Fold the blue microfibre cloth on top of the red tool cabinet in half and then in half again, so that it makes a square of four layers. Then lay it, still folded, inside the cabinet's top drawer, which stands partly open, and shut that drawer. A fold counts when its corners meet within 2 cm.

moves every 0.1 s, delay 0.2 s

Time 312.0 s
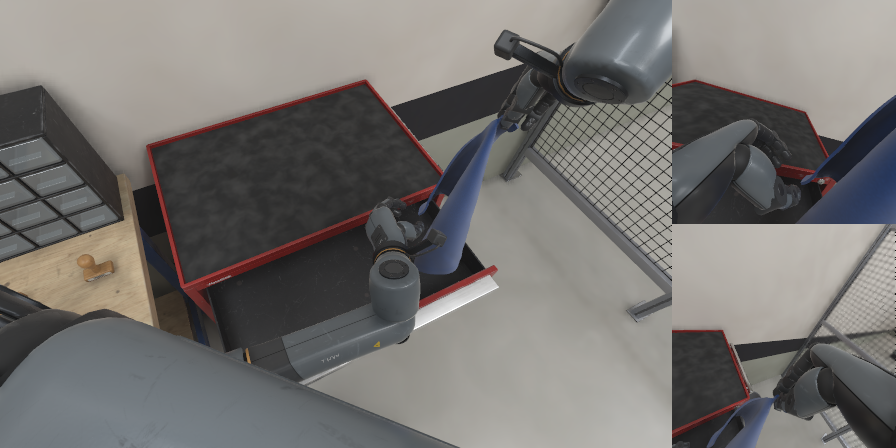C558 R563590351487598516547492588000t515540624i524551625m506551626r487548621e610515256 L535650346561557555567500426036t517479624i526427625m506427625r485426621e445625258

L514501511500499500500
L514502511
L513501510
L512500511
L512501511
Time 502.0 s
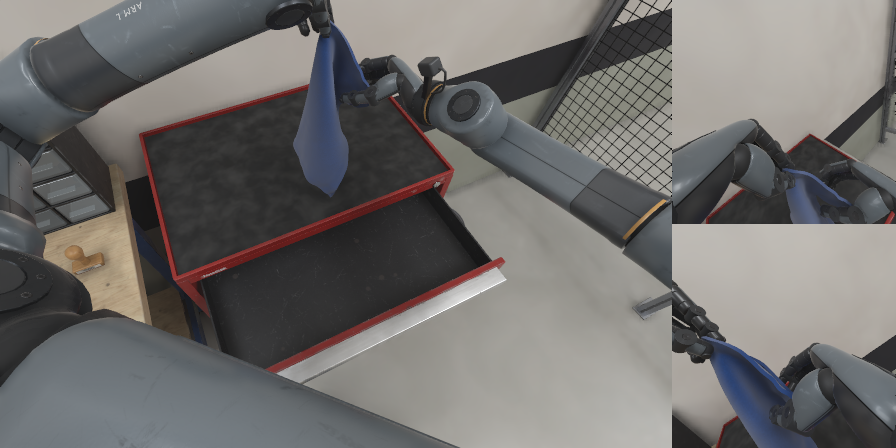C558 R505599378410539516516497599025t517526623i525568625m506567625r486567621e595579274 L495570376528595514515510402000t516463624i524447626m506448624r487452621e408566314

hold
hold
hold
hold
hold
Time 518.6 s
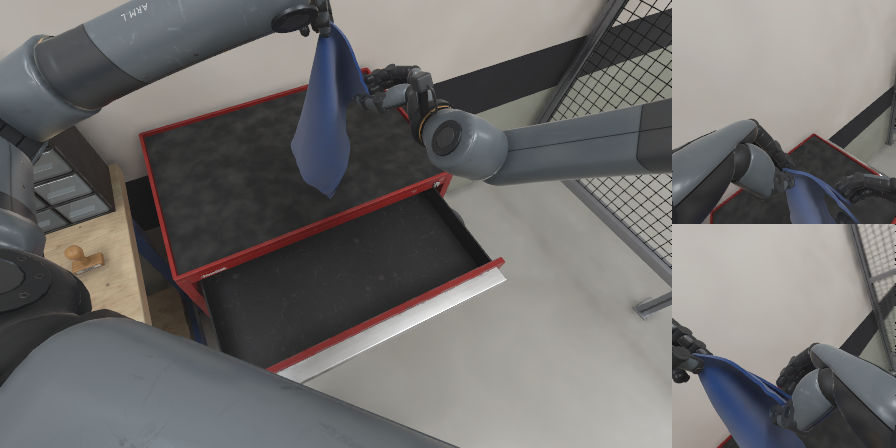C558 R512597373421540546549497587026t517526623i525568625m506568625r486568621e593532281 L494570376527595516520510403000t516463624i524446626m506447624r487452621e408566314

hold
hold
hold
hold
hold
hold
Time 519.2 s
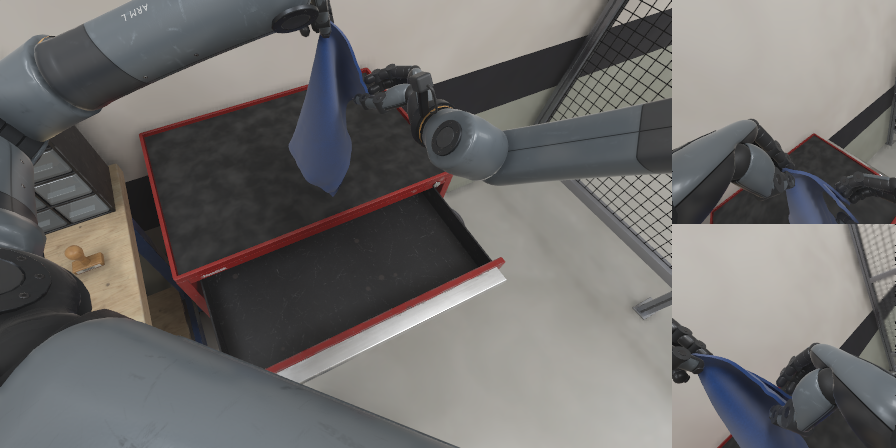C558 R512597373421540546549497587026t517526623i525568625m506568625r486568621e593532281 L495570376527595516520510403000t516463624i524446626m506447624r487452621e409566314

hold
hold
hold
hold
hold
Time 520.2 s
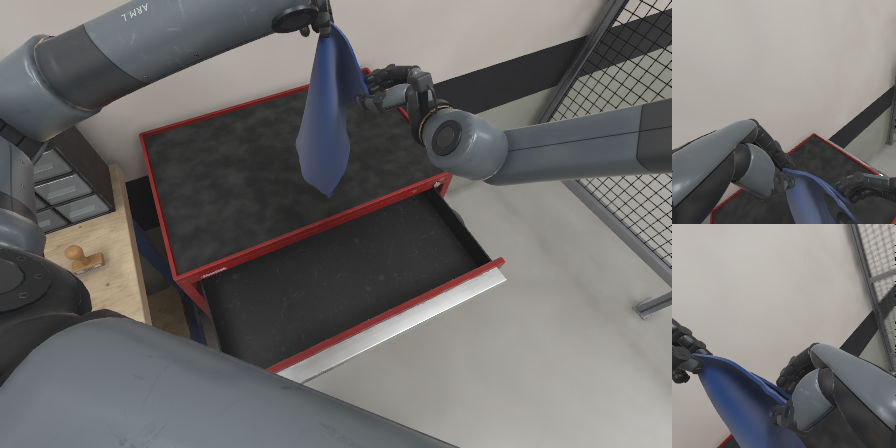C558 R512597373421540546549497587026t517526623i525568625m506568625r486568621e593532281 L495570376527595516520510403000t516463624i524446626m506447624r487452621e409566314

hold
hold
hold
hold
hold
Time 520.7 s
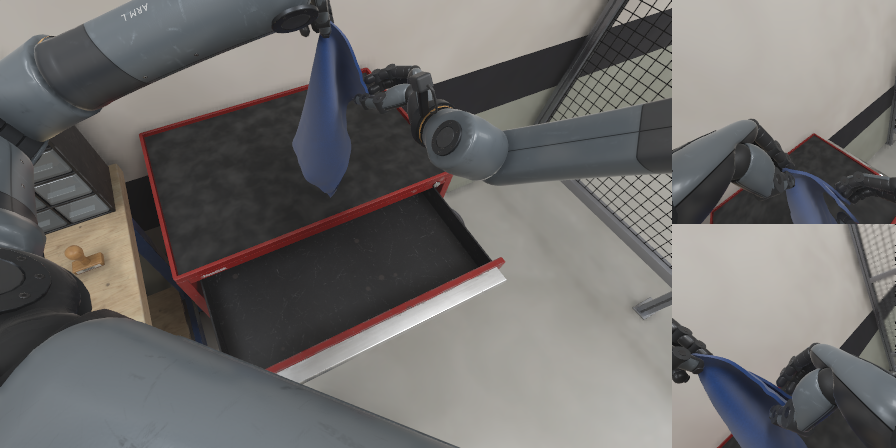C558 R512597373421540546549497587026t517526623i525568625m506568625r486568621e593532281 L495570376527595516520510403000t516463624i524446626m506447624r487452621e409566314

hold
hold
hold
hold
hold
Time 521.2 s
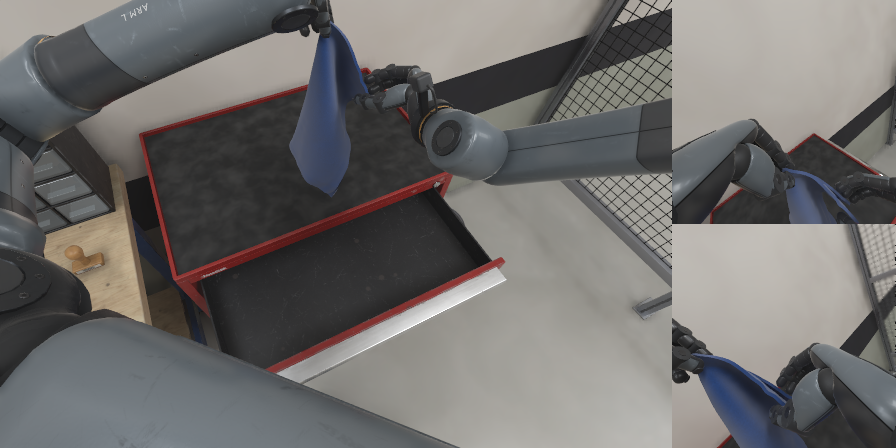C558 R512597373421540546549497587026t517526623i525568625m506568625r486568621e593532281 L495570376527595516520510403000t516463624i524446626m506447624r487452621e409566314

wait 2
R499498498t500503500i500495500m500495500r500496500
R499497497t500504500r500495500
R500497498i499495500m500495500
Rt500503500i499494500m500495500r500495500
Rt500503500m500495500r500495500
Ri499494500m500495500r500495500
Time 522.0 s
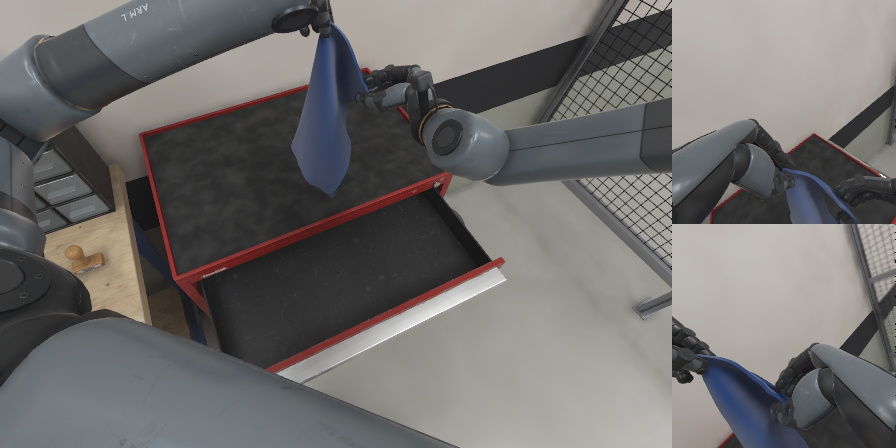C558 R512596372421540546549497587017t517530623i525563625m506563625r486563621e593531281 L495570376527595516520510403000t516463624i524446626m506447624r487452621e409566314

Rt500503501i499494500m500495500r500495500
Rt500503501i499494500m500495500r500495500
Rt500504500i499493500m500495500r500495500
Rt500506500i499493499m500494500r500495500
Rt500506500m500494500r500495500
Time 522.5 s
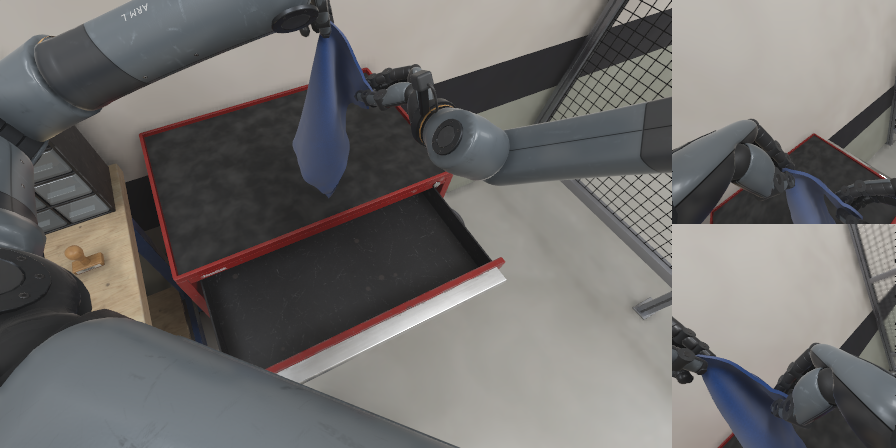C558 R512596372421540546549497587005t517534624i524554625m506555625r487556621e593531281 L495570376527595515520510403000t516463624i524446626m506447624r487452621e409566314

Rt500507500m500494500r500495500
Rt500507499r500496500
Rt502518494i499489496m500494497
Rt504532486i498481492m500490494
Rt506541479i498476488m500487492
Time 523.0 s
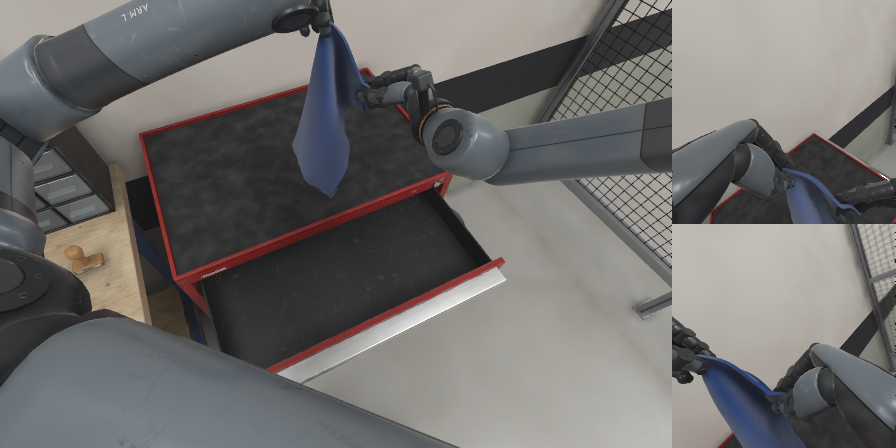C558 R512596372421540546549497587000t517536625i524552625m506550626r487549621e593531281 L495570376527595515520510403000t516463624i524446626m506447624r487452621e409566314

hold
hold
hold
hold
hold
hold
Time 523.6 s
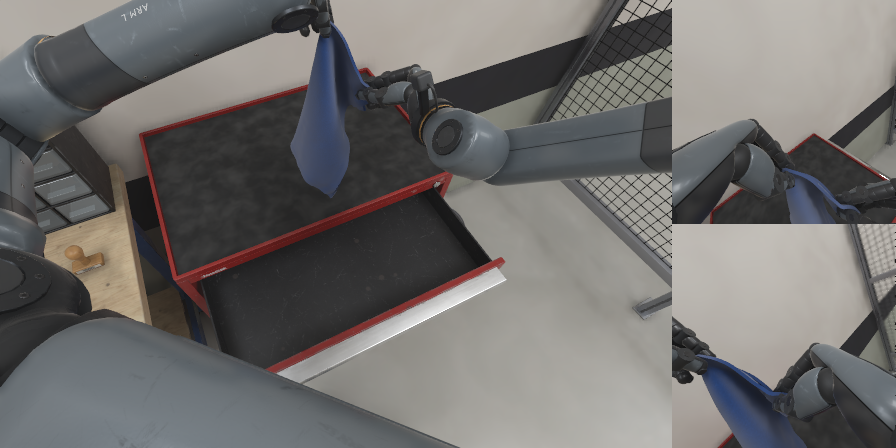C558 R512596372421540546549497587000t517538625i524550625m506550626r487548621e593531281 L495570376527595516520510403000t516463624i524446626m506447624r487452621e409566314

hold
hold
hold
hold
hold
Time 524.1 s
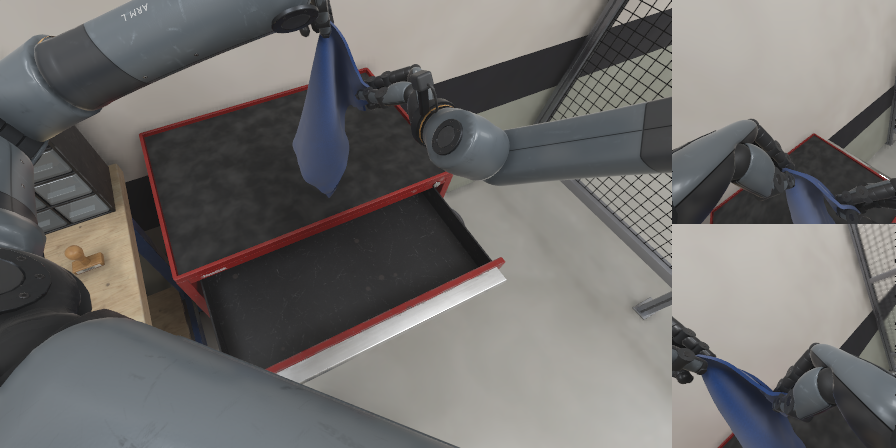C558 R512596372421540546549497587000t517538625i524550625m506550626r487548621e593531281 L495570376527595516520510403000t516463624i524446626m506447624r487452621e409566314

Lm500507497
Lt503485494i499509496m500501498r500495500
Lt501502498i501493499m500490500r498482502
Lt501515500i502484500m500485500r498479501
Lt501518500i502481499m500486500r498481499
Lt500516501i502484499m500486500
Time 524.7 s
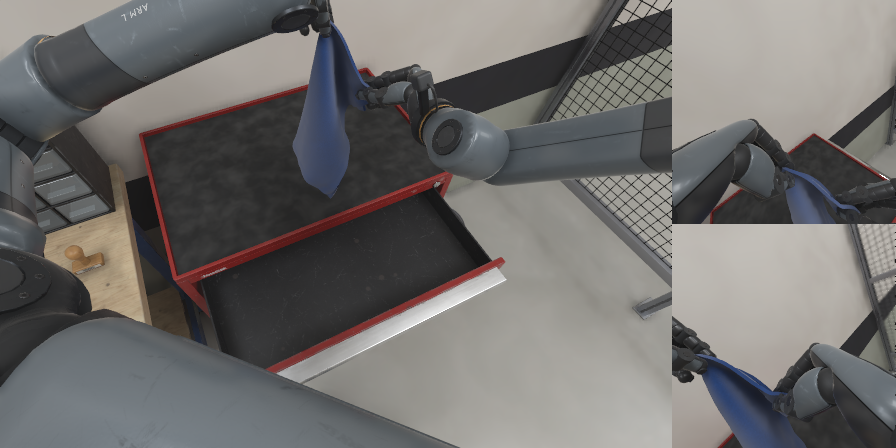C558 R512596372421540546549497587000t517538625i524550625m506550626r487548621e593531281 L495570376527595516520510403001t516462623i524445626m506445624r487446622e409566314

Lt500507500i501493499m500492500
Lt500502500i500499500r500498500
hold
hold
hold
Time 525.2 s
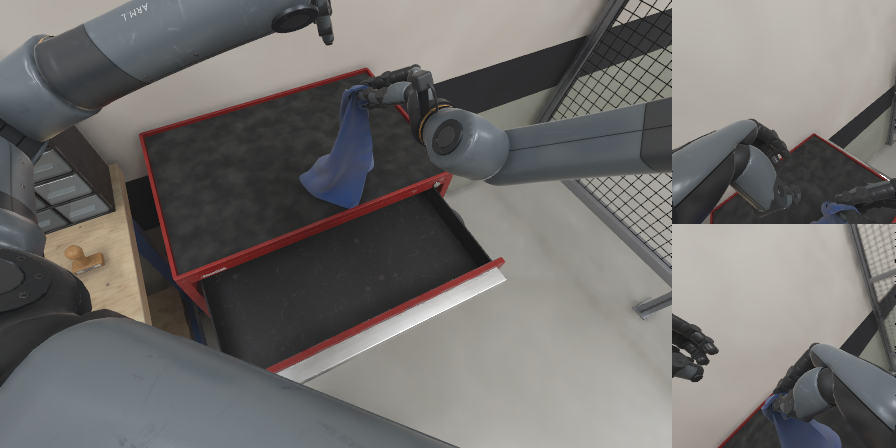C558 R512596372421540546549497587000t516538625i524550625m506550626r487548621e593531281 L495570376527595516520510403037t517480623i526426624m506427624r485427621e409566314

hold
R500499500500499500500
R500496501500496500500 L495500499500499499500
R501492502500492499500 L490500498500498499500
R501489502500489498500 L487500497500498498500
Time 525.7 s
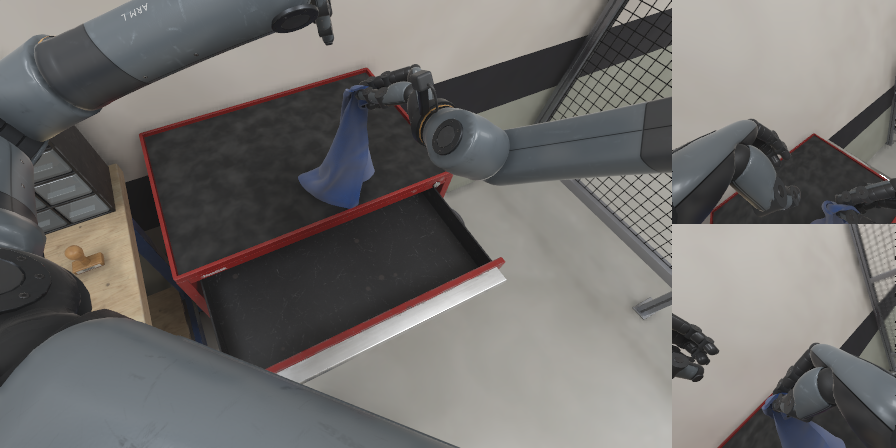C558 R512595372420540546548497587000t517538625i524550625m506550626r487548621e593531281 L495570376527595516520510403037t517480623i526427625m506426624r485427621e409566314

R501486502500487498500 L485500497500498498500
R501487502500487498500 L485500497500498498500
R501488502500488498500 L487500498499498498500
R501489503500488498500 L487500498499498498500e487496489
R504489504500489498500e511575486 L487500498500498498500
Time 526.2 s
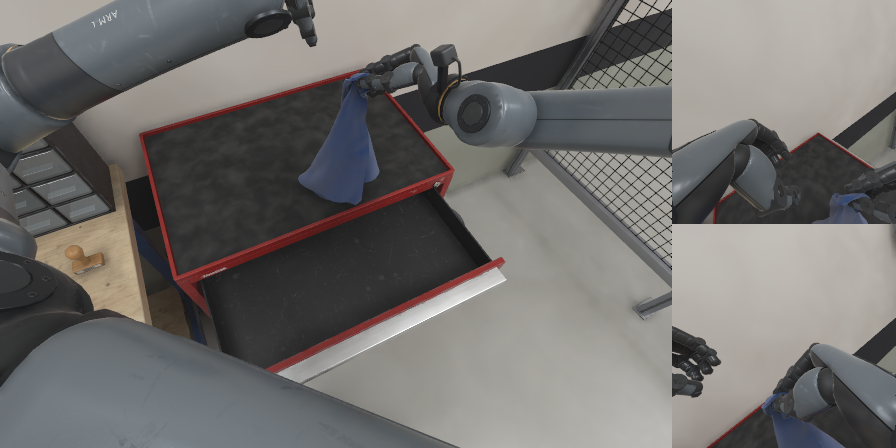C558 R512590373414542529530496595000t517538625i524550625m506550625r487548621e601537277 L488570375530594517524510403037t517480623i526427625m506426624r485427621e403566310

R508488504500489498500 L486501498500498498500
R503486503501487499500 L485501497499498497500
R501486503501489497500 L486502497499498497500
R499486503500494494500 L488505498500498497500
R499486504500498491500 L490508499501497497500
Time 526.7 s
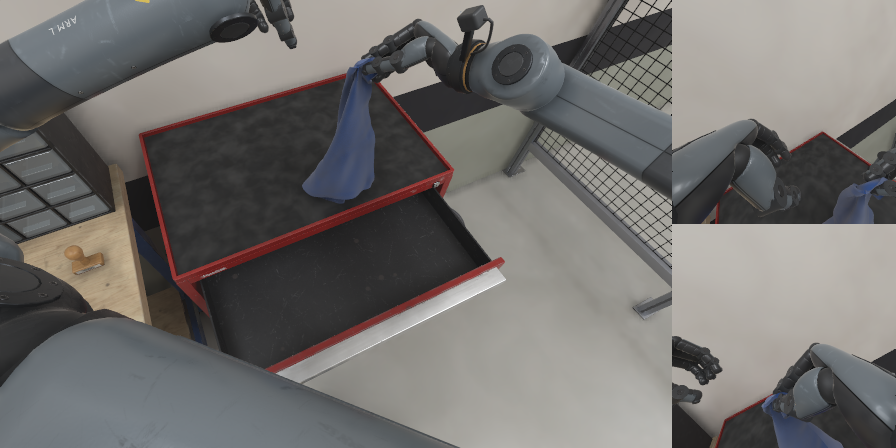C558 R513584374412546510509495599000t517538625i524550625m506549625r487548621e603567272 L480570374533593517528508404037t517480623i526427625m506426624r485427621e396565303

R500487504499501488500 L492511499501497497500
R501487504499503487500 L493512499500497497500
R501487504500503488500 L494511499500497496500
R501487504499502488500 L494512499501498496500
R501487505499502487500 L493512500501498497500
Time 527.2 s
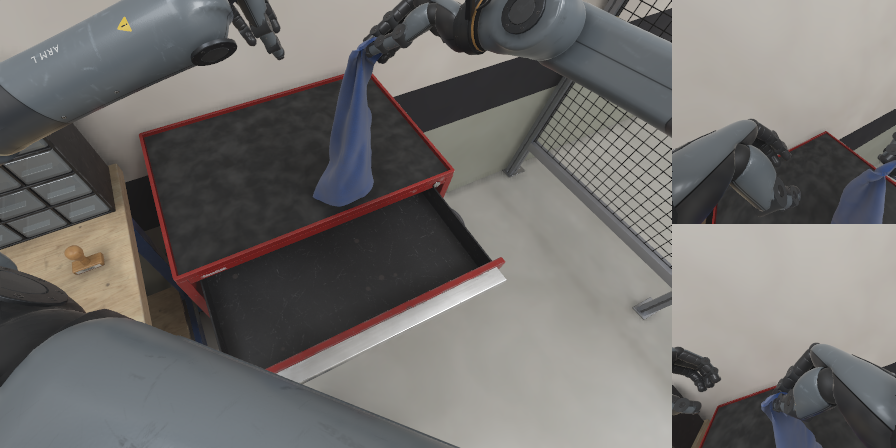C558 R514578376421561507504495600000t516538625i524550625m506549625r487548621e602554276 L476575373538590519533506406037t517480623i526427625m506426624r485427621e392568297

R500487504499503486500 L493512500500497497500
R499487504499503486500 L494512500500497496500
R500487505500502487500 L494512499501497496500
R501488504500502487500t506539480 L494512499501497497500
R500489504499503487500 L495513499501497497500
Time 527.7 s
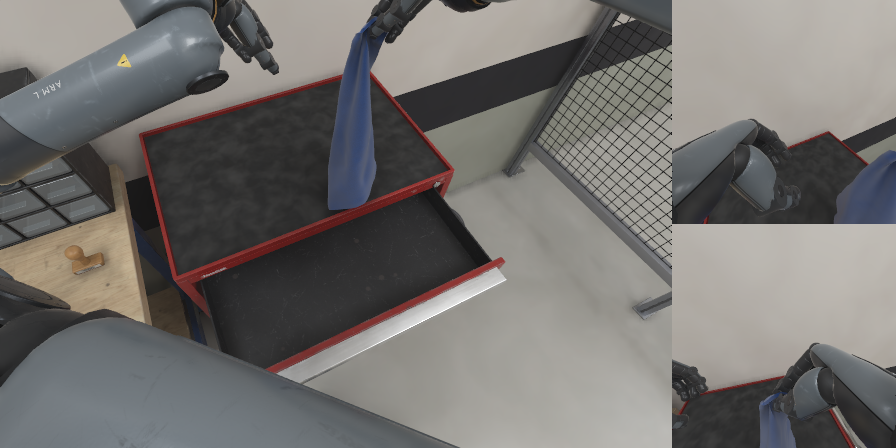C558 R515571379438578509508495600000t516538624i524550625m506549625r487548621e597537279 L472581373543587522538504407037t517480623i526427625m506426624r485427621e390573291

R501489506500504488500 L497516499501497496500
R501490506501504488500 L499520500502495495500e499511489
R502490507501506488500 L502524500502494494500
R502491508502507489500 L504526500502493494500
R502491508502507490500 L505526500503493493500
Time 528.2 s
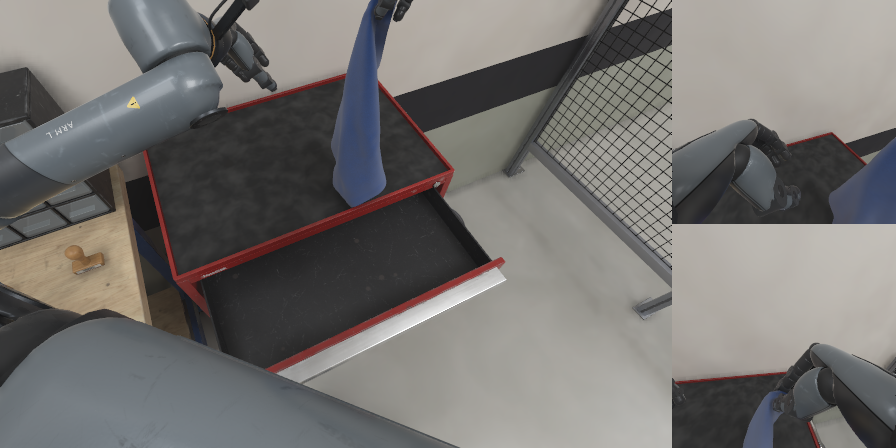C558 R516566382459590513513492599000t516538624i524550625m506550625r487548621e589525282 L470589373548583527544504410037t517480623i526427625m506426624r485427621e389579285

R502491508502507490500 L505526499503494494500
R503492507502507490500 L505524499503494494500
R502493507502506491500 L505522499502494494500e507516492
R502494506502505492500 L504520499502495495500
R501495505501504493500 L503517500502496496500
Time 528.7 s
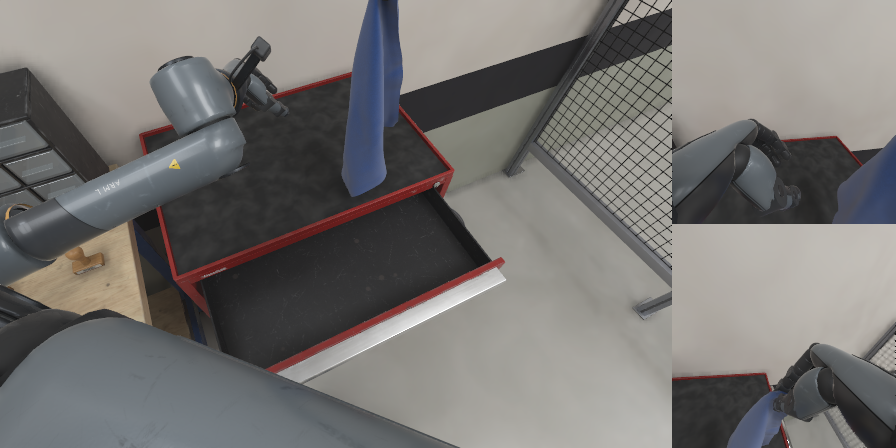C558 R518561386479596520524485596000t516538624i524550625m506550626r487548621e579517283 L473603374554576537555502417037t517480623i526427625m506426624r485427621e392590279

R501496504501503494500 L503513500501496497500
R501496503501503496500 L502510500501497498500
R501498501501502498500
L501501499
hold
